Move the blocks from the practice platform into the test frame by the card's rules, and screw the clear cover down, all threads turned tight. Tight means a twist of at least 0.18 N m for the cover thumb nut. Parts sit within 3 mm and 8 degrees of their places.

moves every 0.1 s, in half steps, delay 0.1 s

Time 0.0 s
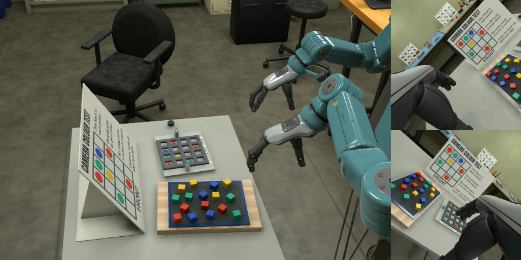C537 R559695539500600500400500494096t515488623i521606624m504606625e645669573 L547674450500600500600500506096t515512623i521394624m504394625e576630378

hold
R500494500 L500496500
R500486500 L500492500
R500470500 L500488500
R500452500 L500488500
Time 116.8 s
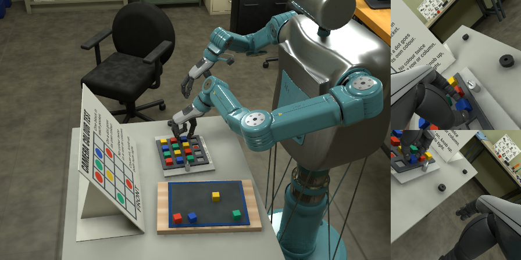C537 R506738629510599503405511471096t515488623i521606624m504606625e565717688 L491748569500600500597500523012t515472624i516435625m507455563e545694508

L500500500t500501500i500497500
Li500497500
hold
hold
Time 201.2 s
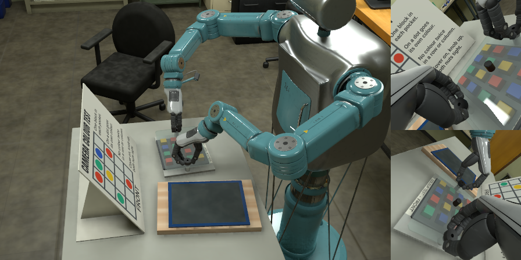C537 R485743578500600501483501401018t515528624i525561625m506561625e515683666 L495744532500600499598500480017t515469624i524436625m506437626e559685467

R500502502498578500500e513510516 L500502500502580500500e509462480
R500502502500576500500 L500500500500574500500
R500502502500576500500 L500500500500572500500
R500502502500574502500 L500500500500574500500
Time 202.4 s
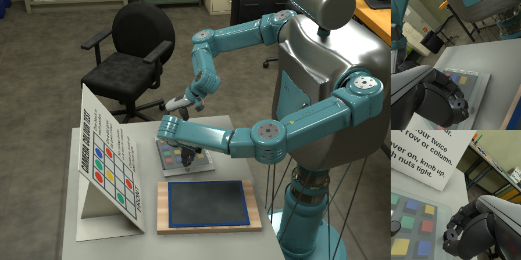C537 R484743578500600499408500540018t515529624i525561625m506561625e510696642 L495744532500600501457501410017t515469625i524437625m506437626e547687490

R504500499502522500500t503512497 L502500502498524500500
hold
Rt503513496i497490497
hold
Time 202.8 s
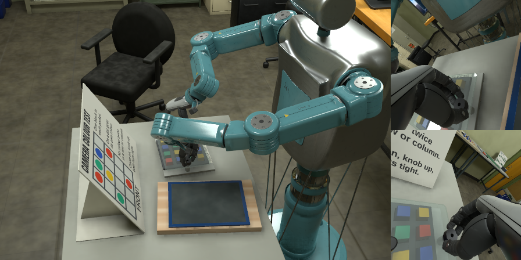C537 R484743578500600500413500549018t515529624i525561626m506561625e510695639 L495744532500600501448501415017t515469625i524437625m506437626e545686494

Rt502509498i499494498m500495498 Lt500490497i499505499m500505498
Rt500502500i500498500m500499500 Lt500498500i500501500m500501500
Rt500499500i501500500m500501500 Lt500501500i500499500m500499500
Rt500499500i500501500m500501500 Lt500501500i500498500m500498500
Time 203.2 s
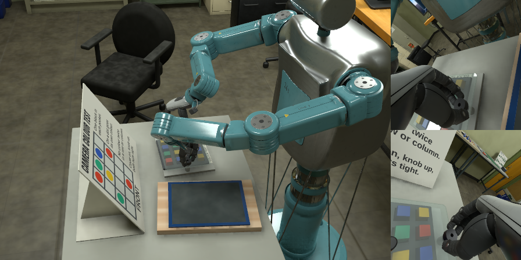C537 R485743578500600500413500549021t516527624i525563626m506563626e510695639 L495744533500600501448500415020t515472625i524436625m506436626e545686494

R502502500t500498500i500501500m500502500 Lt500501500i500497500m500498500
Rt500497500i500502500m500502500 Lt500501500i500497500m500497500
Rt500494500i500508499m500507499 Lt500506500i500494500m500494500
Rt500497500 Lt500506499i500496500
Ri499505499m500504500 Lt500504499
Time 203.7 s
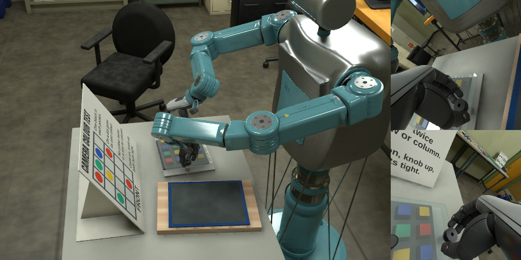C537 R485744578500600500413500549032t515523624i525570625m506569625e510695639 L495744533500600500448500415031t515476625i524430625m506430626e545686494

Ri499501500 Lt500501500
R500500500500494500500 L500500500500492500500
R500500500500472500500 L500500500500472500500
R498500500500448500500i500499500 L500500500500448500500
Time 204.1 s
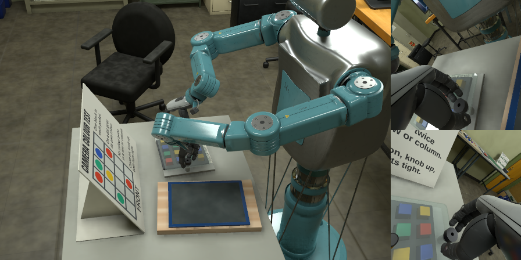C537 R485744578500600500409500541033t516523624i524571625m506570625e510695641 L495744533500600500456500410033t515478625i524430625m506429626e547687491

R498500500500422500500e506472572 L500500498500420500500
R500498500500404500500 L500500500500402500500
R502498502498398500500 L500500500500400500500e552490414
R500500502498402500500 L500498500502404502500
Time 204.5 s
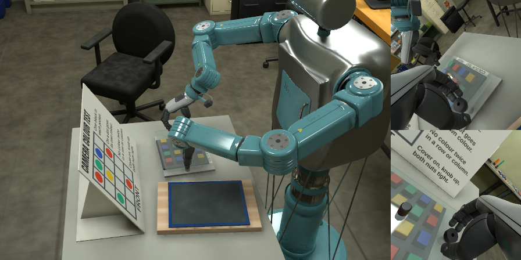C537 R485744578500600501402500478032t516523624i524570625m506570625e512689657 L495744532500600499518498402033t515477625i524430625m506429626e556687472

R498500502498412498500 L500498500502412502500
R500498500500420498500e516470544 L502500502502420500500
R500498500500424498500 L502500502502422500500e513488483
R500500500498424498500e503464518 L500500502502424500500
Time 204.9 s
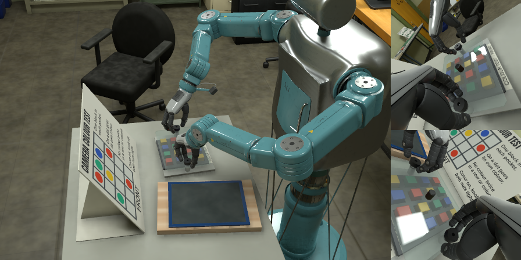C537 R485744578500600501433501426032t516523624i524570625m506570625e516683667 L495744532500600499571499430033t515477625i524430625m506429626e561683465

R498500500498424498500 L500500500500424500500
R496498501498424500500 L498500500500424500500
R498500500500426500500 L496498501500422502500
R498500498500424500500 L498498500500422502500
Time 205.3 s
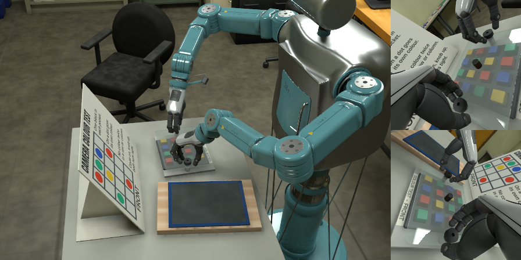C537 R485744579500600501481501402032t516523624i524570625m506570625e515679666 L495744532500600500598499478033t515477625i524430625m506429626e560686467

R500500498500416500500e487538462 L500500500500416500500
R500500500500404500500 L500502500500404500500
R502500500500396498500 L498500500498396500500e457522579
R500498498498392500500 L498500500498394498500
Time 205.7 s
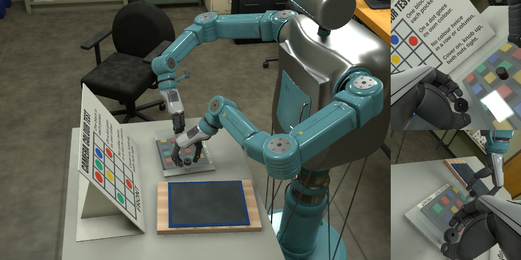C537 R485744579500600500546500411032t516523624i524570625m506570625e511686655 L495744532500600501590500544033t515477625i524430625m506429626e553692479

R500498498500410500500 L500500500498410498500
R502500500502438500500 L504502501498438498500e477504555
R500500502502464502500 L502500502498466500500
L500500500498486500500
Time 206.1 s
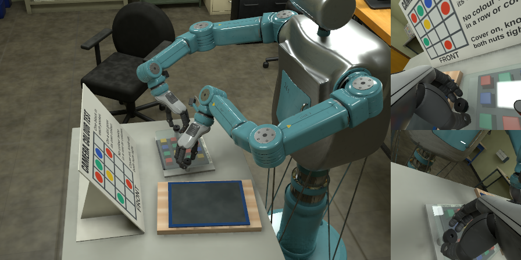C537 R485743578500600499583499444032t516523624i524570625m506570625e508687642 L495744532500600500559500581033t515477625i524430625m506429626e548693491

hold
hold
Rm500499500 Lt500498500i500501500m501502500
Rt500504500i500495500m500495500 Lt500493500i500505500m501506500
hold
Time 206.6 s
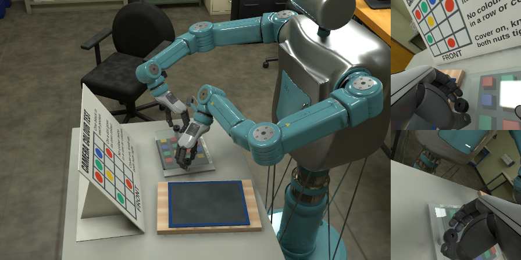C537 R485743578500600500584500445032t516523624i524570625m506570625e507686641 L495744532500600499558501582031t515476625i524430625m506430626e548694491

Rt500504500i500495500m500495500 Lt500494500i500505500m500506500
Rt499504500i500495500m500495500 Lt500499499i500505500m500507499
Ri500495500m500495500 Li500505500m500504499
Rt500499500i500495500m500495500 Lt500498499i500501500m500502499
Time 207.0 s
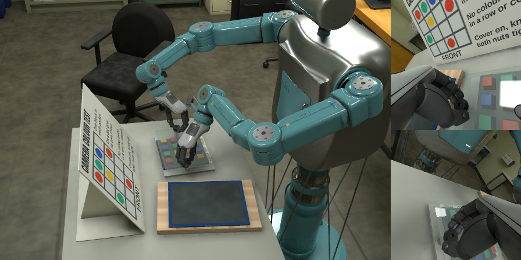C537 R485743578500600500584500445021t515527624i524563625m506563626e507686641 L495744532500600499558501582020t515472625i524436626m507437626e548694491

Rt500503499i499499499m500498499 Lt501491498i499502499m499504498
R500500500t500509498i499497499m500497498 Lt501485497i499504498m499506497
Rt501515496i499495498m500495497 Lt501487497
Rt501515496i499494498m500493497 Lm500506498
Ri499493498 Lt501489497
hold
R500500500500514500500 L500498500502514500500
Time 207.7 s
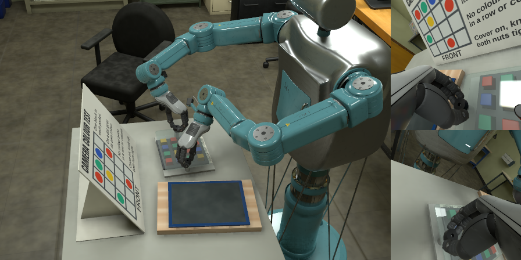C537 R485743578500600500583500445018t516529624i524561625m507562625e507686641 L495744532500600499558500582018t515470624i524437625m506437626e548694491

R500500500500536500500 L500498500502536500500e508486466
R500500500500564500500 L500500500500564500500
R500500500500588500500e523494583 L500500500500588500500
R500500500500600500500t501512497i499495499 L500500500500600500500
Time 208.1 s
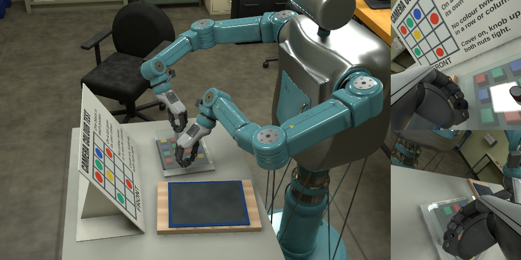C537 R485744578500600501553501415018t515529624i524561625m507562625e510686653 L495744532500600499587500550018t515470624i524437625m506437626e552690481

R498500500500600500500t501513496i499495498 L500500500502600500500t500488497i499505499m500507497e540474426
R498502502498596500500t502514496i499494498 L500500500502594500500t500486496i499506498m500508497
R498502502498588500500m499492497 L500500502502588500500t500485496i499507498
R500500502500582500500 L500500502502584500500
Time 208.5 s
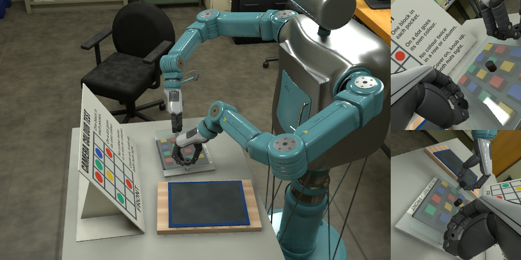C537 R485744578500600501486501401018t515529624i524561625m507562625e515683666 L495744532500600499599500483018t515470624i524437625m507437626e559686468

R500500502500578500500 L502500502502580500500e512464476
R500502502500576500500 L502500502500576500500
R500502502500576500500 L500500500500574500500
R498500502500576500500 L500500500500572500500
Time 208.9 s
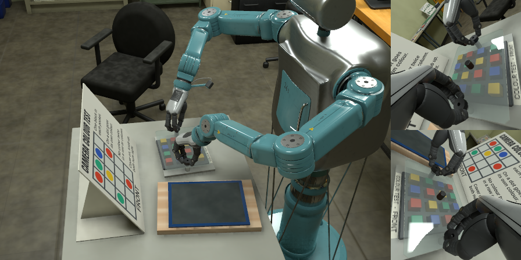C537 R485744578500600500436500423017t515530624i524561625m506563625e516684667 L495744532500600499574500433018t514469624i524437625m507437626e561680465

R498500502500574500500 L500500500500572500500
R500500502500576500500 L500500502500576500500e486536527
R500502502502588500500 L500500502500588500500e475550545
R500502502502600500500 L502500500500600500500
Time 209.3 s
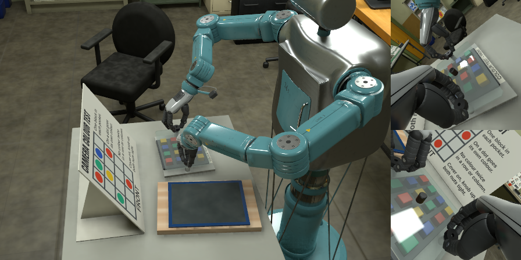C537 R485744578500600499405500470017t515530624i524561625m506563626e514690660 L495744532500600499526499404018t515470624i524437625m507437626e557686470

R500500502502606500500 L502500500500606500500
R500500502502604500500e486528405 L502500502500602500500
R502500502502580500500e489510425 L502500502500580500500
R502500502502552500500e489494451 L502500502498552500500
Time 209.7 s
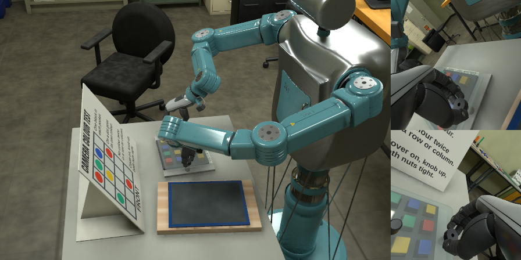C537 R484744578500600499408501539017t516529624i524561625m506562625e510695642 L495744532500600501459501409018t514470624i524438625m507437626e547687489

R502500502502526500500t501511497i498495498m500493497 L502500500498526500500
Rt501512497i498494498m500492497
Rt501513497
Ri499493498
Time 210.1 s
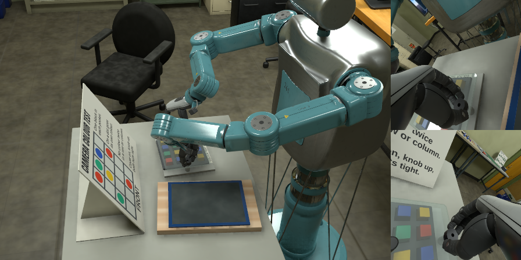C537 R484744578500600500413500549018t516529624i524562625m506562625e509694639 L495744533500600501448501414018t514470625i524438625m507437626e545687494

L500500500500500500500
hold
Lt503485496i499505499
hold
Rt501511497i499494498m499493497 Lt502487496m499507497
Rt500505499i500498499m500497499 L502500500t500494499i500502499m500503499
Rt500499500i500501500m500501500 Lt499500500i500500499m500499500
Rt500499500i500501500 Lt500501500i500499500
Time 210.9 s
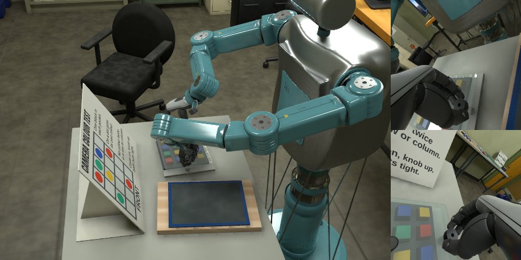C537 R484744578500600500413500549019t516529624i524562625m506563626e509694639 L495744533500600502448502415019t514472625i524438625m507437626e545687494

Rt500498500i500502500m500501500 L500500500t500501500i500498500m500498500
Rt500498500i500502500m500502500 Lt500501500i500497501m500497500
Rt500496500i499505500m500505500 Lt501503500i500495500m500495500
Rt500496500i499506500m500506500 Lt501505499i500494500m500494499
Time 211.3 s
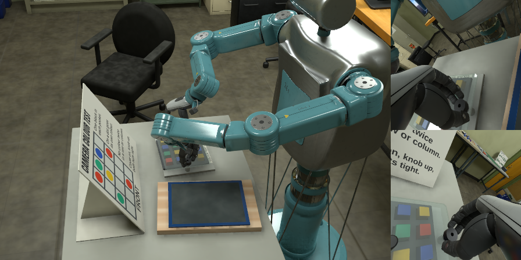C537 R485744578500600500413500549025t516526624i524566625m506566626e510695639 L495744533500600502448501414025t514474625i524434625m507433626e545687494

Lt501504499
Ri500502500 Lt501501500m500498500
R500500500500498500500t499500500 L500500498500498500500
R500500500500482500500 L500500498498482500500t500499500
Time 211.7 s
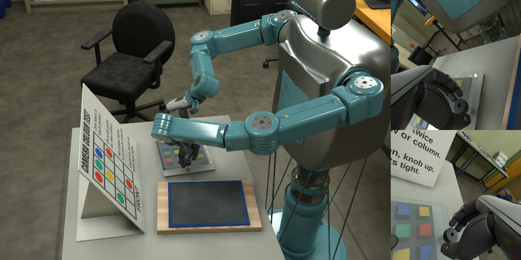C537 R485744578500600500413500548032t516523624i524570625m506571626e510694639 L495744533500600501449501414033t515477625i524430625m507429625e545687494

R500500500500458500500 L500500500498458500500
R500500500500430500500 L500500500498430500500
R500500500500408500500e512470583 L500500500500408500500e552506400
R500500500500400500500 L502500500500400500500
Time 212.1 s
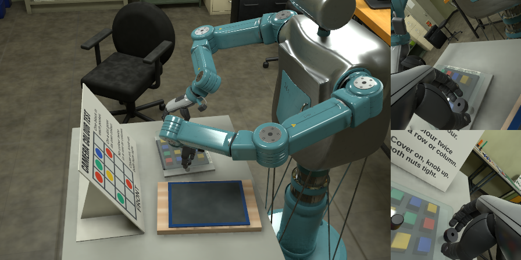C537 R485744578500600500400500504032t515523624i524570625m506571626e511691651 L495744532500600499493499400032t515477624i524430625m507429625e553688478

R500500500498400498500 L502500500502400500500
R500500502498406498500e524472571 L500500500502406502500
R500498502498414500500 L500500502502416502500
R500498500498420500500 L502498502502420500500
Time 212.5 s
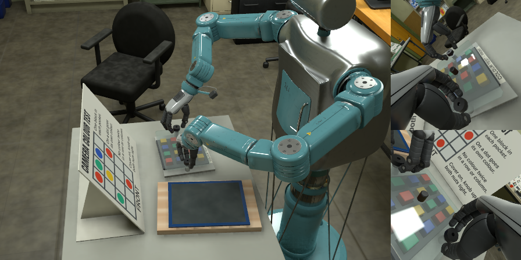C537 R485744578500600501420500440032t515523624i524570625m506571626e515685665 L495744532500600499557499418032t515477624i524430625m507429625e561685466

R500502500500422498500e504466522 L502500502502422500500e510500488
R498500500500424498500 L500500500500424500500
R498498500498426498500 L498500500500424500500
R498498500498424500500 L498498500500422502500
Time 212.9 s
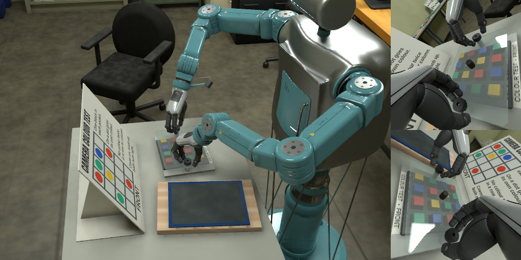C537 R485744578501600501464501407032t515523624i524570625m506571626e515679667 L495744532501600499592499461032t515477624i524430625m507429625e561686465

R498500500500424500500 L498500500500422502500
R500500498500420500500e488530466 L498500500500418500500
R500500498500408500500 L498500500500408500500
R500500500500396500500 L500502500500398500500e458520572
